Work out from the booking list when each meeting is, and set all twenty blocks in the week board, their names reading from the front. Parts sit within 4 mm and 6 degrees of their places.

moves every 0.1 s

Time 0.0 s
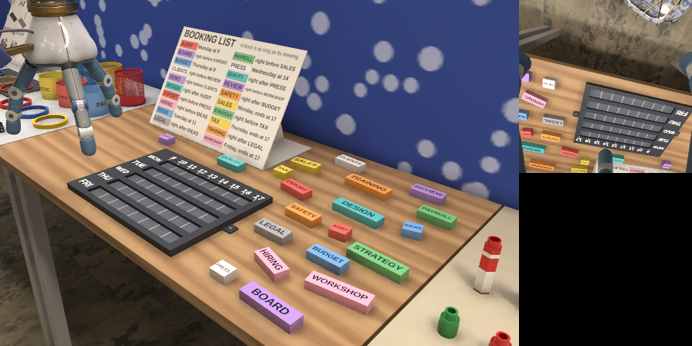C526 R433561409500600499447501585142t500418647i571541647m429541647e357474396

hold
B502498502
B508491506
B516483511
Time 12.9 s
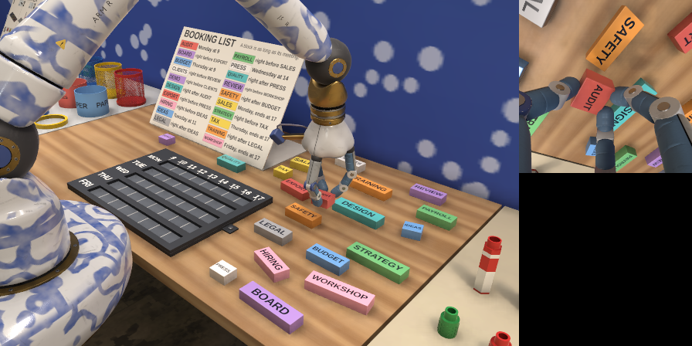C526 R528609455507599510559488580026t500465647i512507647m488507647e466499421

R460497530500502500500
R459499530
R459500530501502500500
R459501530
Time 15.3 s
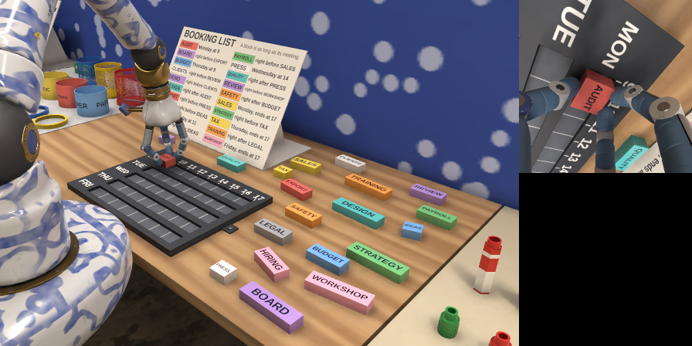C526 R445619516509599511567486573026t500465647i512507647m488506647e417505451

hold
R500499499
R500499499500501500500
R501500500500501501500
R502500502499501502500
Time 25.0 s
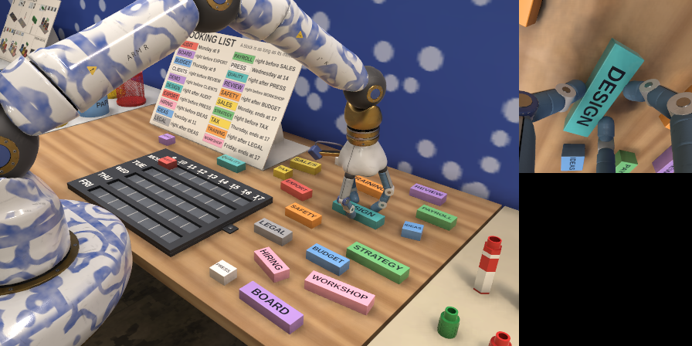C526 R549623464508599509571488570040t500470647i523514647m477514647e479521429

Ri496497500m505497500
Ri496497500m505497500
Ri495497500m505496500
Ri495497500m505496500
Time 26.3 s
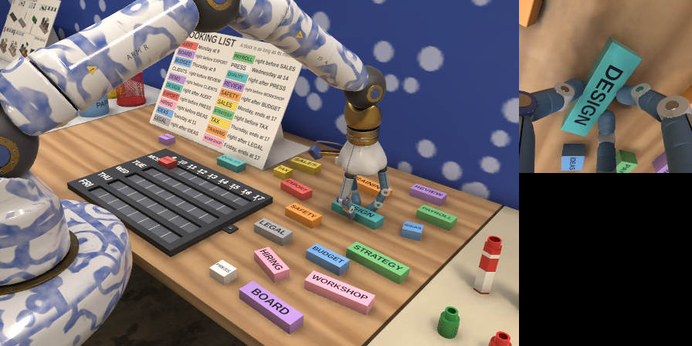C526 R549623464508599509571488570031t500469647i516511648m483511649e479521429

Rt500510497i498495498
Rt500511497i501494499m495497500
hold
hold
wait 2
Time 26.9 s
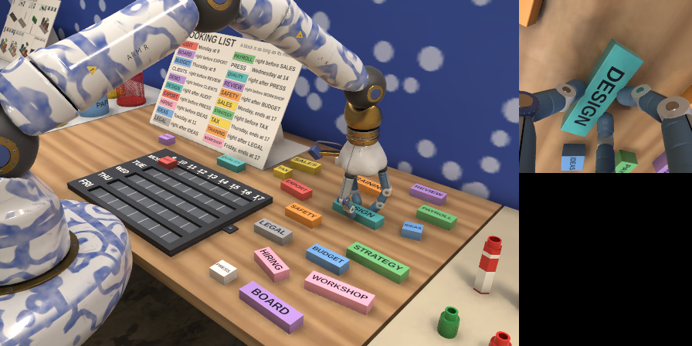C526 R549623464508599509571488570033t500470647i516512647m480511649e479521429

R500496501
R500492500
R499484500
R497477500
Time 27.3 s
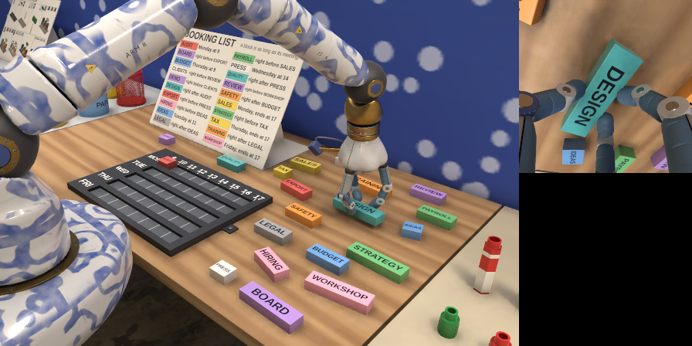C526 R549619464508599509571488569033t500470647i516512647m480512649e478519428

R489473505
R479474510500499500500
R467481514
R459490517499499500500
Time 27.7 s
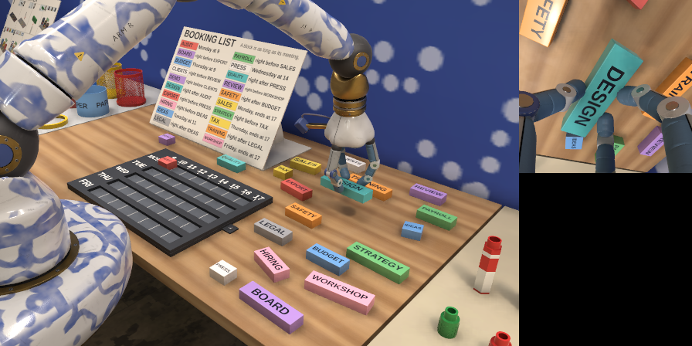C526 R540609467509599509570488570033t500470647i516512648m480512649e470509429

R456496519
R456499520500499501500
R457499519500498501500
R457499519
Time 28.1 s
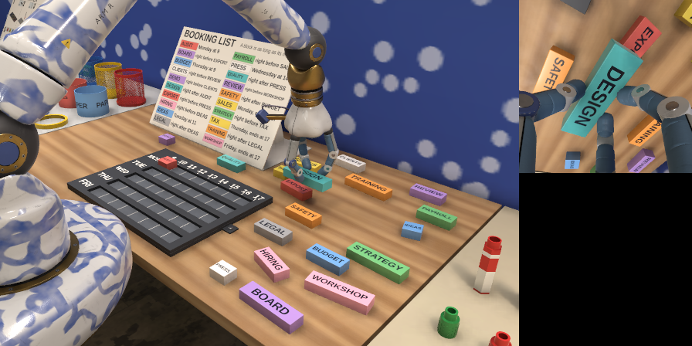C526 R522608476508599509569488571033t500470647i516512648m479512649e459501432

R456499520
R456500520500499501500
R456500519500498501500
R456499519
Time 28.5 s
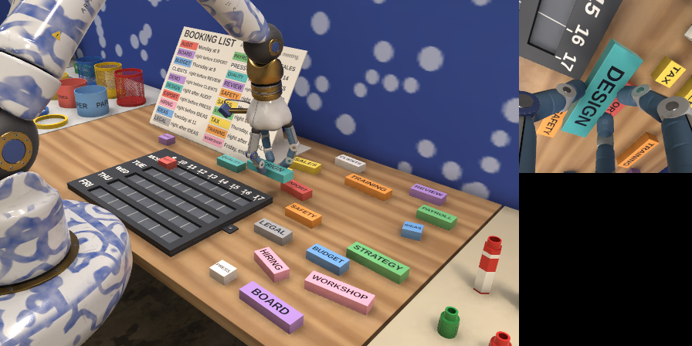C526 R502608484508599509568488573033t500470647i516512648m479512649e449497434

R456499519
R457500519499499500500
R457501519499498501500
R456500519e475498508
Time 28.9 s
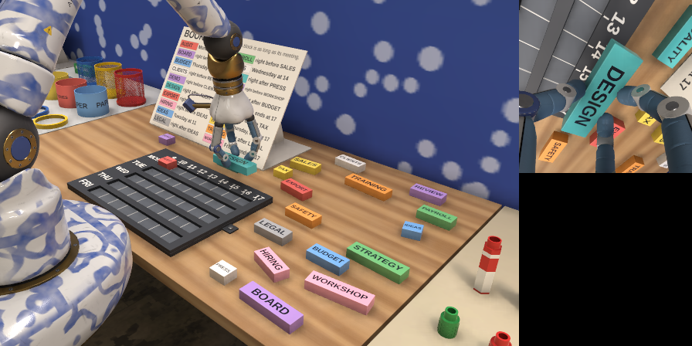C526 R483608492508599508566489574033t500470647i516512648m479512649e439495437

R456500518500499501500
R456502518500499500500
R460506518500499500500
R465510515
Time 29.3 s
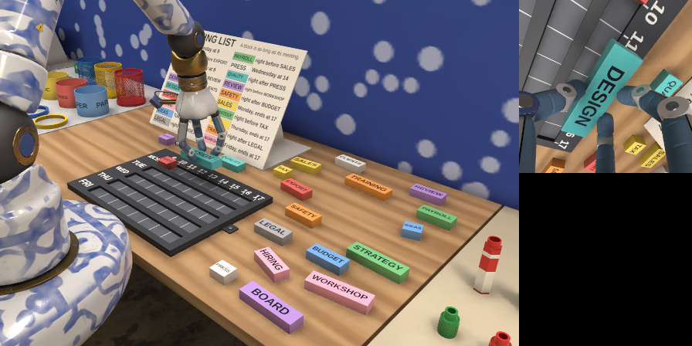C526 R465609500507599508565489575033t500470647i516512648m479512649e428495441

R477515510
R489519505
R496517502
R499512500
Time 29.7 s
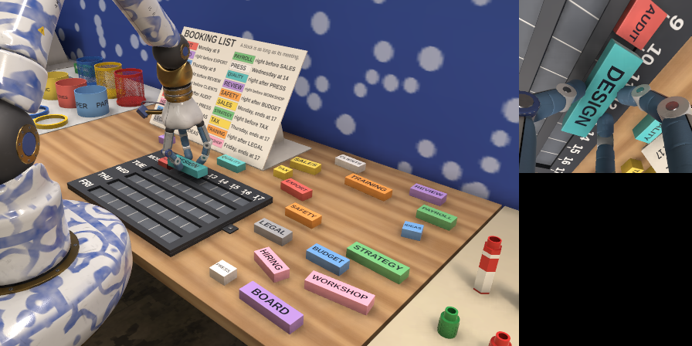C526 R458617503507599508565489575033t500471647i516512648m479512649e426498445

R500505500
hold
R500500500500499500500
hold
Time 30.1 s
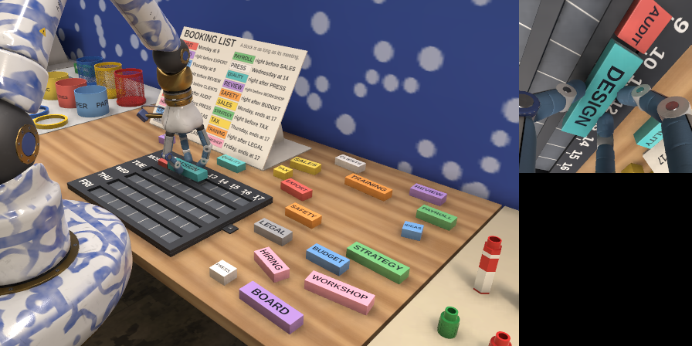C526 R458618503507599508565489575033t500471647i516512648m479512649e426499446

hold
R500500500501501500500
R500500501501501501500
R499501501
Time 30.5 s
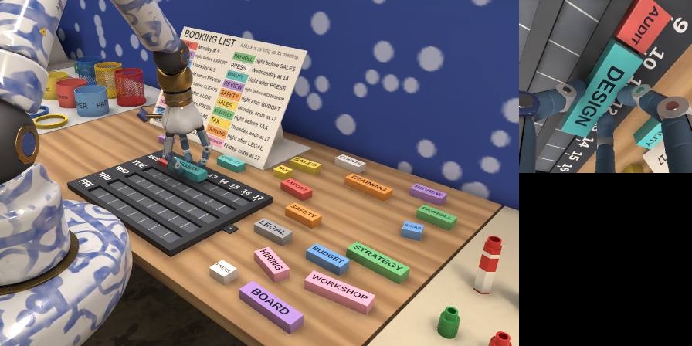C526 R458618503507599509565489575033t500471647i516512648m479512649e427499445

R499501501501501501500
hold
hold
hold
R500500500
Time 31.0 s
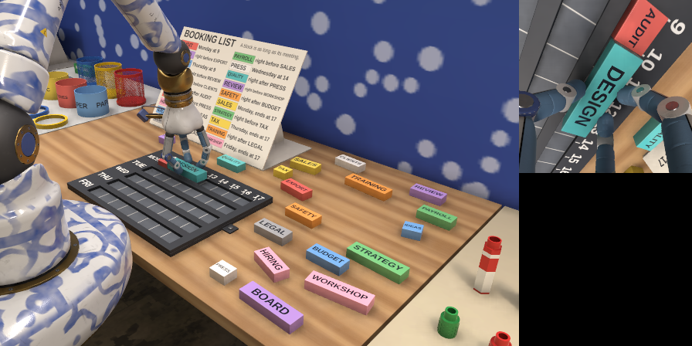C526 R458619503506599510566489574033t500471647i516512648m479512649e427499445

R500501500
hold
R500501500
hold
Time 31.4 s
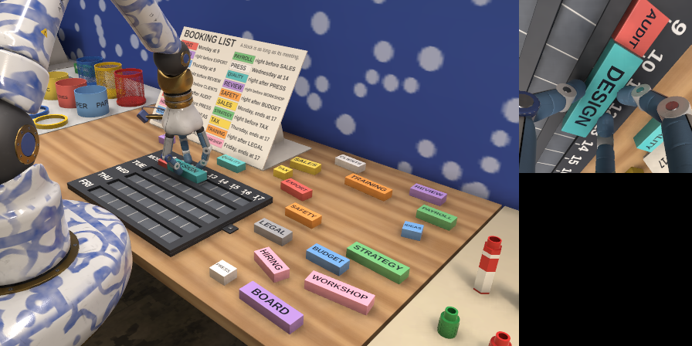C526 R458619503506599510566489574033t500471647i516512648m479512649e427499446

R500501500
R500501500
R499501500
R499501500
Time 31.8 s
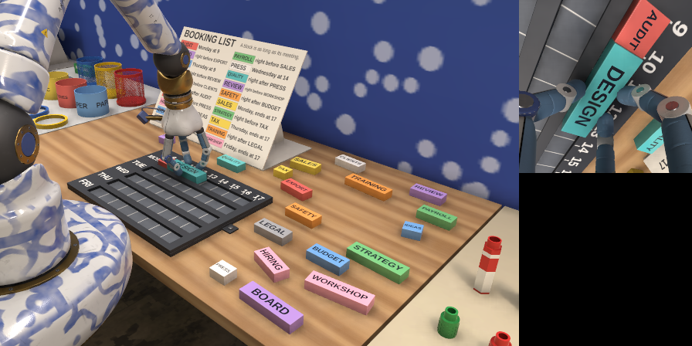C526 R457620504506599510566489574033t500471647i516512648m479512649e427500446

hold
R500500500
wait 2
Rt500494500i503502500m497502500
Rt500495499
Rm498502499
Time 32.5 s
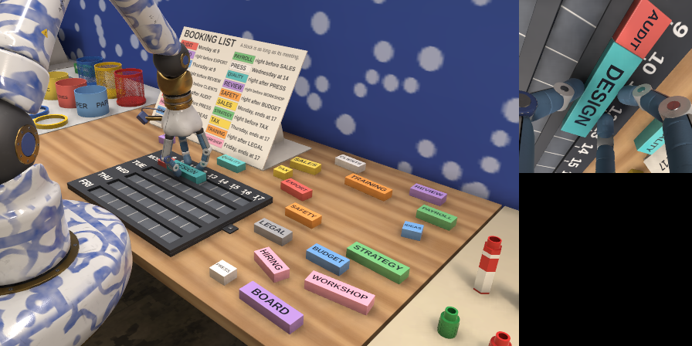C526 R457620504506599510566489574038t500467647i517513647m478513649e427500446

R500500500t500494500i503502500m497502500
Rt500493500i502500499m500500499
Rt500492500i502499499m501499499
Rt500494500
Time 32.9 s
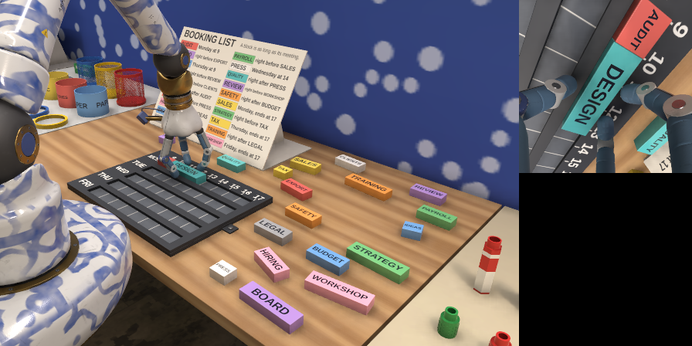C526 R457620504506599510566489574045t500460647i520514647m477514648e427500446

Rt500497500i501499500m502499499
Ri501499500
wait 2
R500496500
R500491500
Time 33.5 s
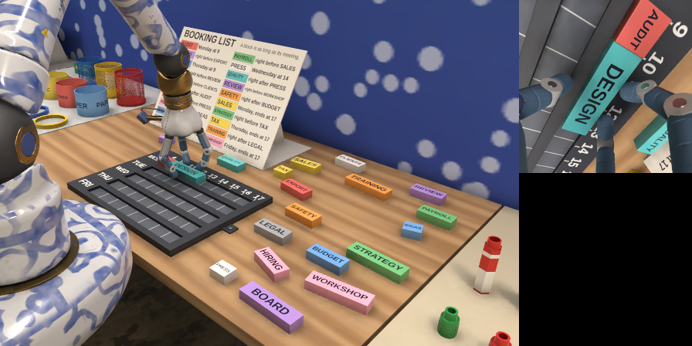C526 R457620504506599510566489574046t500457647i521512647m478513647e427500446

R502485497
R505482491
R511484480500501500500
R517489471499503500500
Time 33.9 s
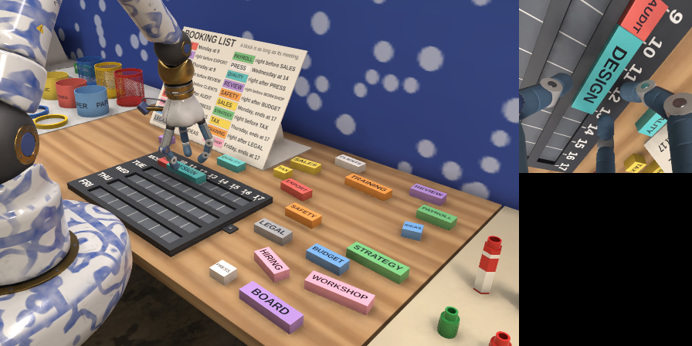C526 R459613501506599510566488574046t500457647i521512647m478513647e428495441

R521494464499504500500
R523497460499505500500
R524499459499506500500
R524499459499506500500
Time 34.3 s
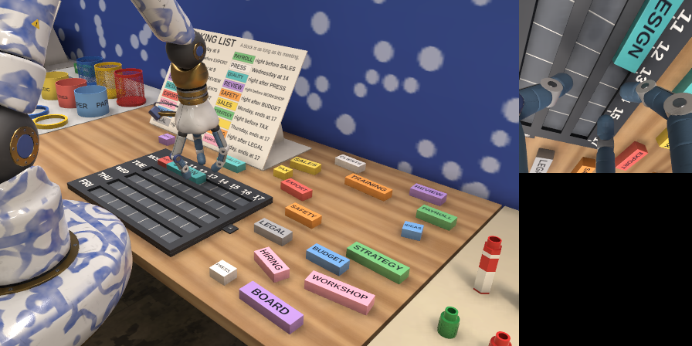C526 R468611485507599509571489570046t500457647i521512647m478513647e432489433

R524499459500505500500
R524499458499505500500
R525500458499506500500
R524500459499506500500
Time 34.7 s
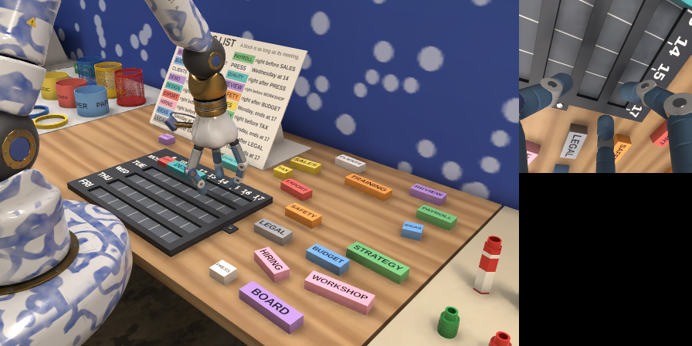C526 R480611465508599509577489563046t500457647i521512647m478513647e438486424

R524500458499505499500
R524500459499505499500
R524500459499506500500
R524500460499506500500
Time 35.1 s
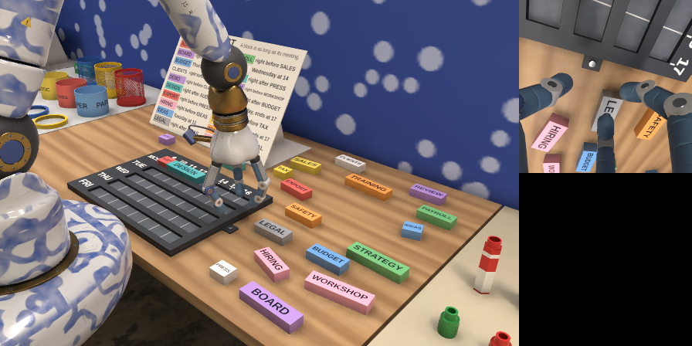C526 R491611447509599507582489556046t500457647i521512647m478513647e443484417

R524500460499505500500
R523500460499505500500
R522501461500505499500
R521503464500505499500
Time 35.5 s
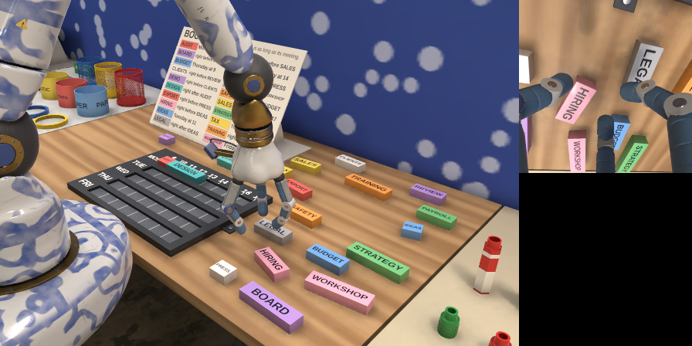C526 R501611430509599507586489550046t500457647i521512647m478513647e449484410

R517507471
R512510479499501500500
R506511489
R501509497
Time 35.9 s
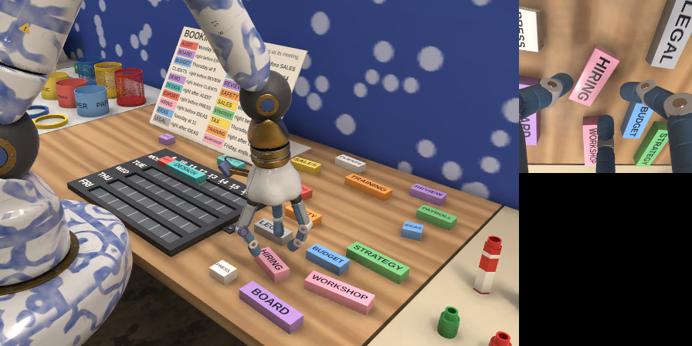C526 R507615420509599506587489547046t500457647i521512647m478513647e455486407

hold
R500501500
hold
R500500500
hold
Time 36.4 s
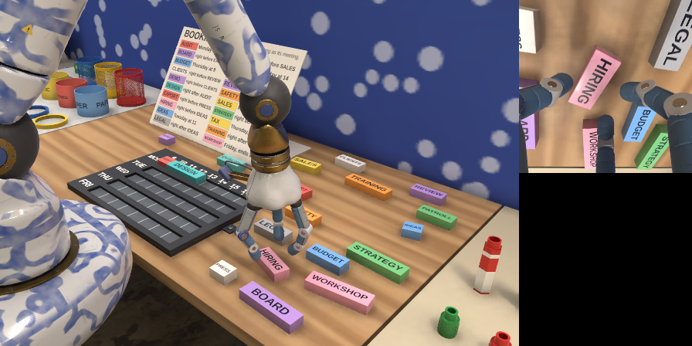C526 R507616420510599505587489548046t500457647i521512647m478513647e456486408

R500502500
R500504500
R500507500
R499509500
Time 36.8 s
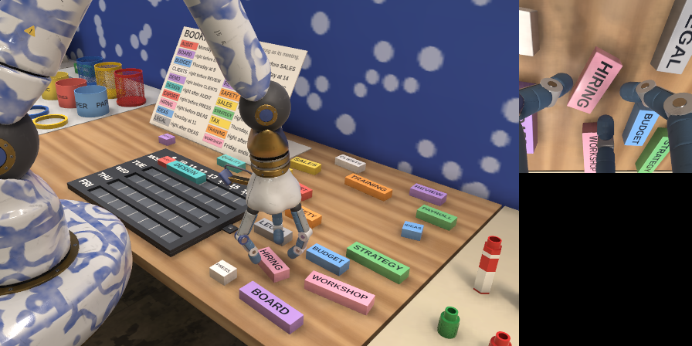C526 R507619420510599505587489548046t500457647i521512647m478513647e457487408

R499510500
R500510500
R500508500
R500506500
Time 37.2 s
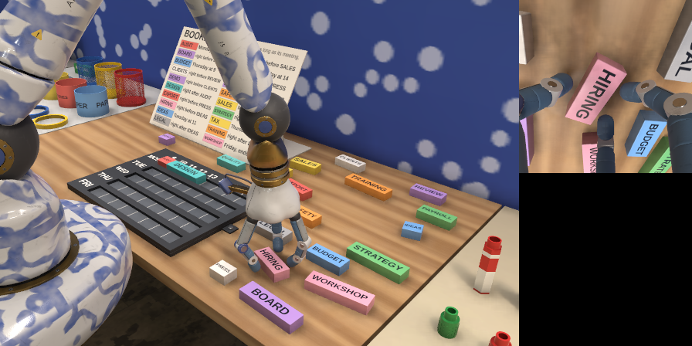C526 R506623420510599505587489548046t500457647i521512647m478513647e461489409

hold
hold
hold
Rt500506500i497498500m504498499
hold
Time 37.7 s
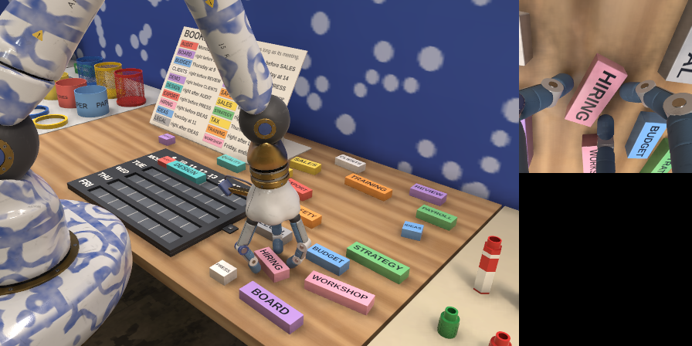C526 R506623420510599505587489548043t500459647i520512647m480512647e461490409

Rt500506500
Rt500506500
Rt500506500
Rt500506500
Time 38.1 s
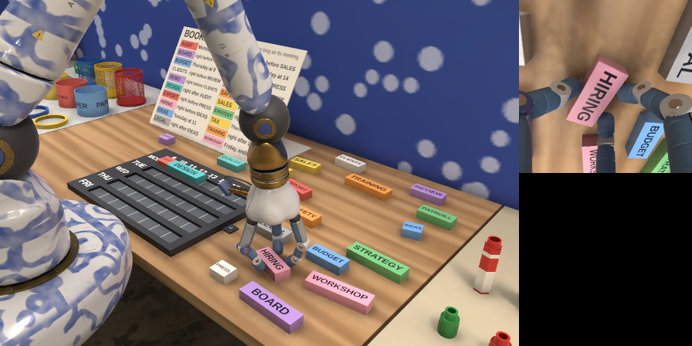C526 R506623420510599505587489548035t500466647i518511647m482511646e461490409

Rt500506500
Rt500507500
Rt500508499m500498501
Rt500509498i499498499m499496501
Rt500511497i499496499m500494501
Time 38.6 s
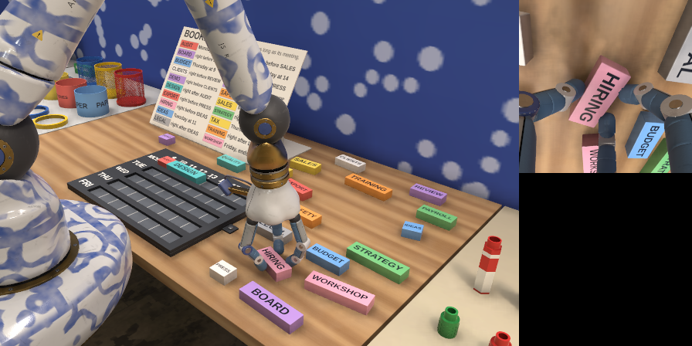C526 R506623420510599505587489548034t500470648i518512647m482512647e461490409

Ri499494498m501494499
Rt500510496i498493498m501493498
R500496500
R500491500
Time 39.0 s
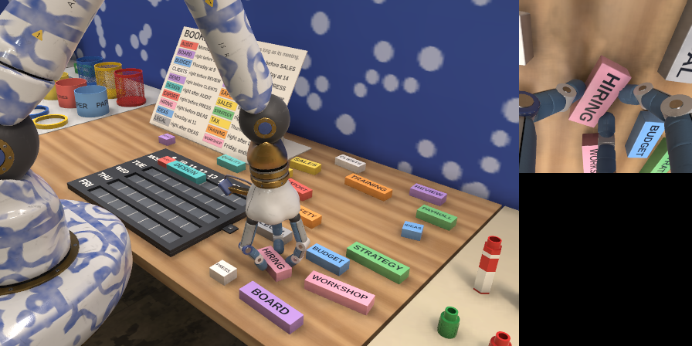C526 R506622420510599505587489548033t500470647i518512647m482512647e461489409

R499482500
R498476502e478488500
R492472511500499500500e472486502
R484473522500498500500e470486503
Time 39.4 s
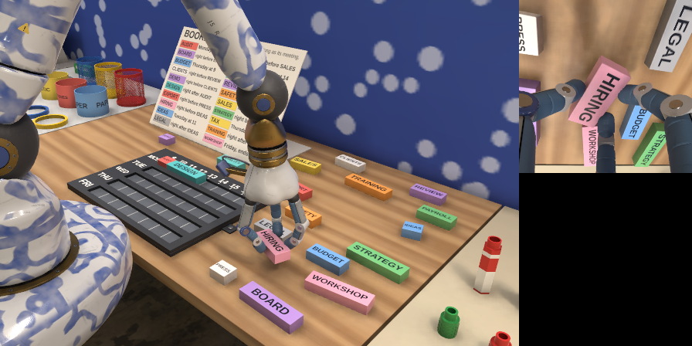C526 R505613422510599506587488548033t500470647i518512646m481511647e452485408

R476482532500496500500e473490506
R471493538500495500500
R469498540500495500500
R468499540500496501500
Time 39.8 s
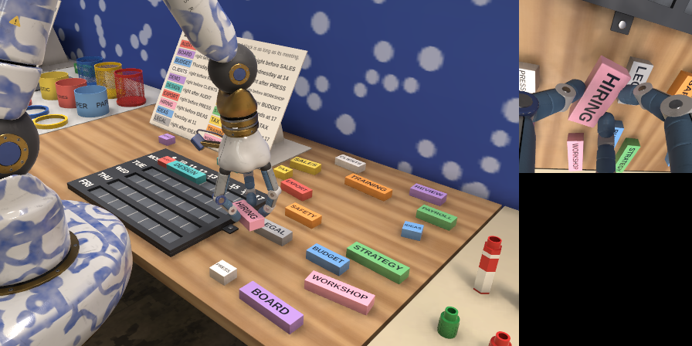C526 R493608438510599506584488554033t500470647i518512646m482511647e441481412

R468499540500496501500
R469500540500495500500
R469500540500495500500
R469500539501495501500
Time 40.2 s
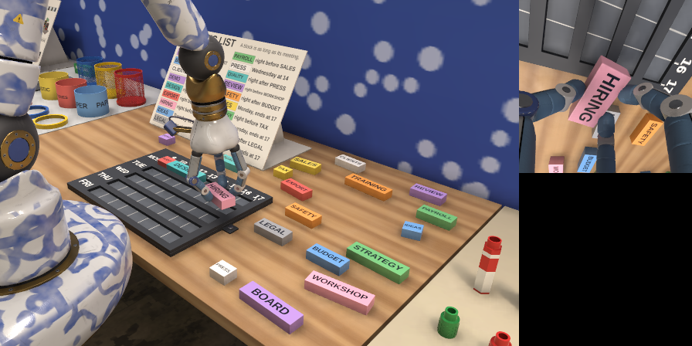C526 R479608455510599506580489559033t500470647i518512646m482511647e434482418

R468500539501495501500
R468499539500495500500
R468499540500495500500
R469500541501496501500
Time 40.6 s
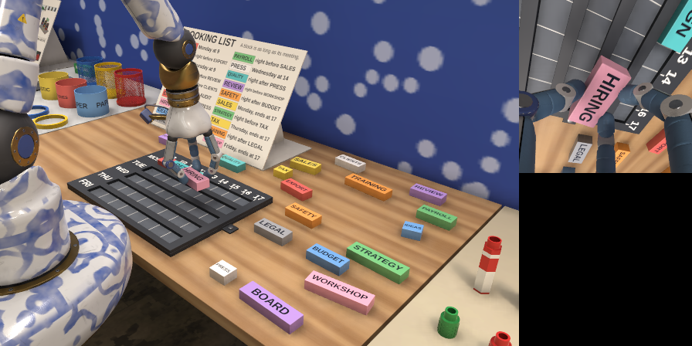C526 R467608470509599507576489564033t500470647i518512646m481511647e428484425

R469500541501496501500
R468500540500495500500
R469499540500495500500
R469501540501495500500
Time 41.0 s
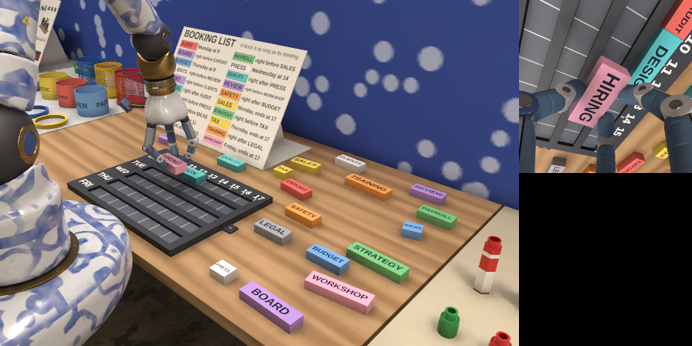C526 R451608490508599507571489570033t500470647i518512646m481511647e422488433

R471505537501496500500
R474510533
R483517522501499501500
R492520511
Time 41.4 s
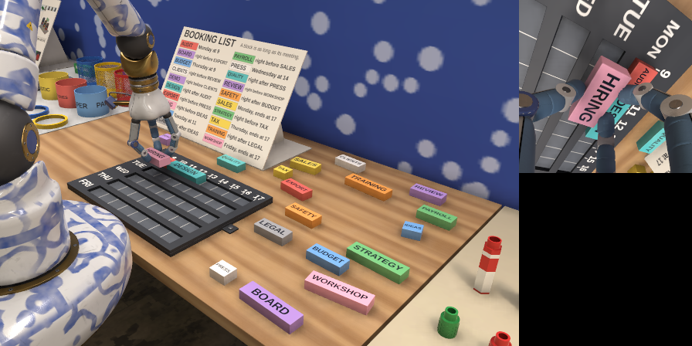C526 R440612503508599507568489572033t500470647i518512646m481511647e417495442

R498517504
R499512501
R500506500
hold
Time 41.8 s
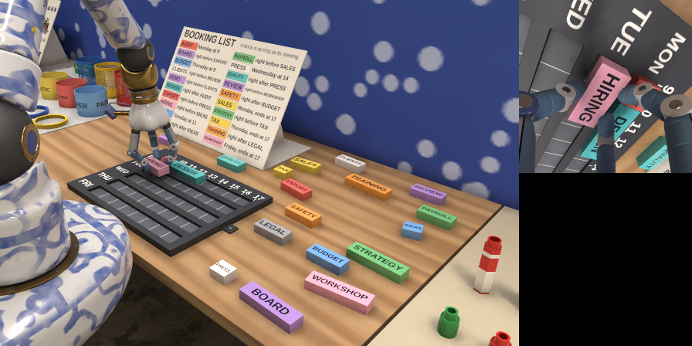C526 R440618505507599508568489572033t500470647i518512646m481511647e418498445

R501500499
hold
hold
hold
R500500499499499500500
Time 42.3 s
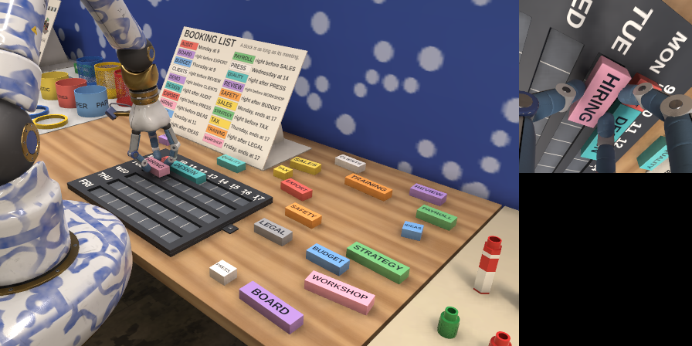C526 R440618505507599508568489572033t500470647i518512646m481511647e418498445

R501501499
R501502499499499500500
R501502499499499500500
hold
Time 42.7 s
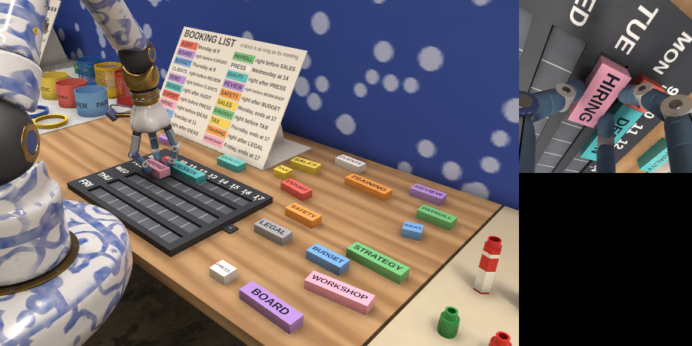C526 R440619504507600507567490573033t500470647i518512646m481511647e418498445

hold
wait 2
R500500501
R500501501
R500502500
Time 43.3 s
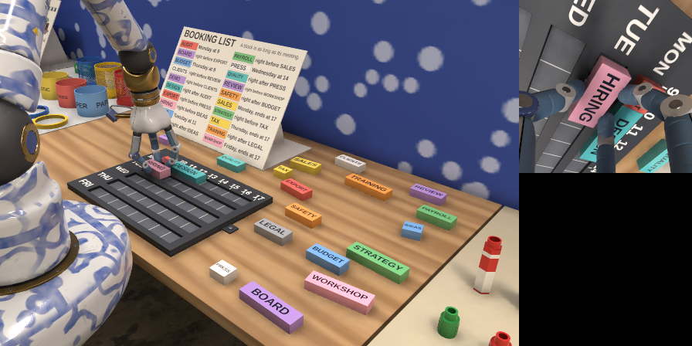C526 R440619504507600507567490574033t500470647i518512646m481511647e418499446

hold
R500501499
R500501500
R499501501
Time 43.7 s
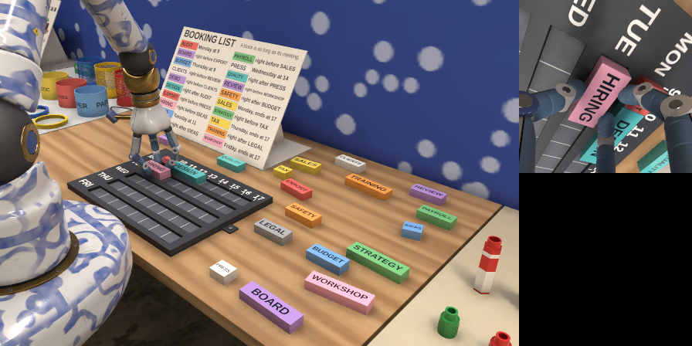C526 R440620504507600507567490574033t500470647i518512646m481511647e418499446

R499501501
R499501501
hold
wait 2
Rt500494500i503502500m497502500
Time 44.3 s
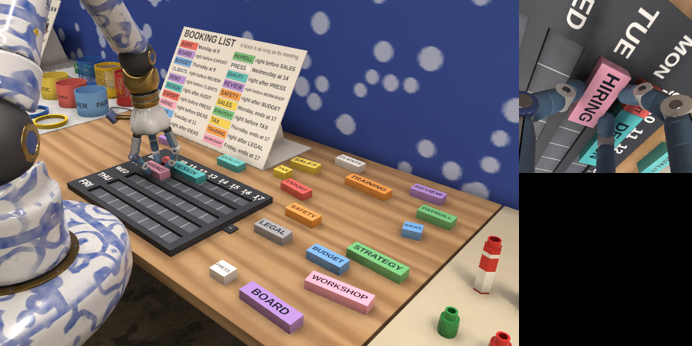C526 R440620505507600507567490574033t500470647i518512646m481511647e418499446

Rt500495499
Ri503502499m497502499
Rt500494500i504502500m497502500
Rt500492500i503500500m498501500
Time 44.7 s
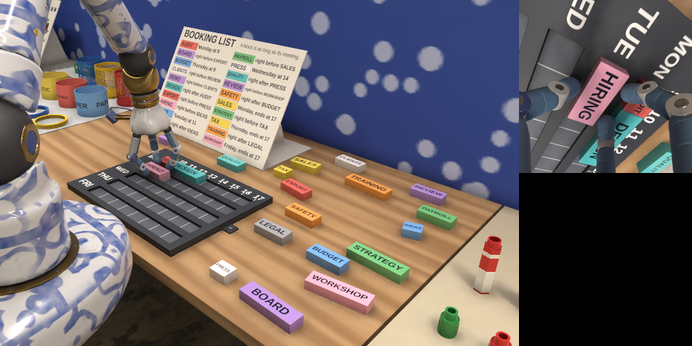C526 R440620505507600507567490574043t500463646i521514646m478513647e418499446

Rt500492500i502500500
Rt500494500
Rt500497500
hold
Ri500500501
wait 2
